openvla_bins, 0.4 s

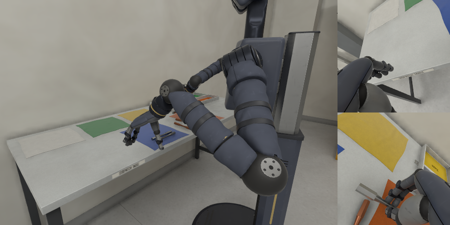R 76 -20 1252, 0 96 29, -72 -20 66, 4, tips 14 37 124, 23 56 126, 6 56 125, -10 43 56, -22 41 51. L -80 109 662, 0 96 29, 91 12 -39, 96, tips 15 12 123, 21 -106 124, 4 -106 125, -13 -107 122, -28 -104 102. Base. Camera 1211, 0 -96 -29

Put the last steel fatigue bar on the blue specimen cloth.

95 148 71 128 126 128 0 128 128 128 128 128 128 128 128 128 128 128 128 128 128 128 128 128 128 128 128 128 255 128 128 128 128 128 128 128 128 128 128 128 128 128 128 128 128 128 128
